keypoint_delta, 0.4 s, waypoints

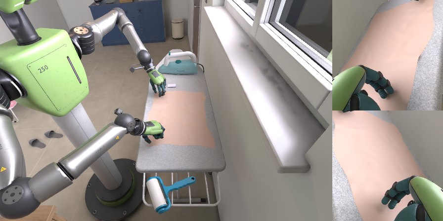R -110 642 493, 1 100 1, 78 -1 63, 35, tips 15 22 125, 23 72 125, 6 72 126, -10 40 66, -21 39 60. L -103 653 841, 1 100 -2, -68 2 74, 35, tips 15 -22 124, 24 -72 125, 7 -72 125, -10 -40 66, -21 -39 60. Camera 1547, -6 69 72, 100 8 0

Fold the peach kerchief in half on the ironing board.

R500502500497501497504501503t500500500i500500500m500500500r500500500l500500500 L500500500497500503503500497t500501500i500500500m500500500r500500500l500500500
